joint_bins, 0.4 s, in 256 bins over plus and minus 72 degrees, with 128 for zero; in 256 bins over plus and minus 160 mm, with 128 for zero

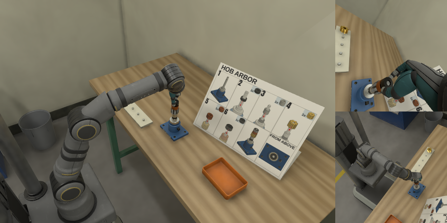R joints 5 17 -4 62 29 76 -50, 535 18 167, 1 0 -100, 76 64 1, 14, tips 14 21 104, 13 58 105, 5 38 53. Torso joints 349. Base. Camera 60 -607 781, 44 62 -65, 82 -57 1

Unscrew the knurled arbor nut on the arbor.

129 130 129 125 130 132 123 0 128 128 128 128 128 128 128 128 128 128 128 128 128
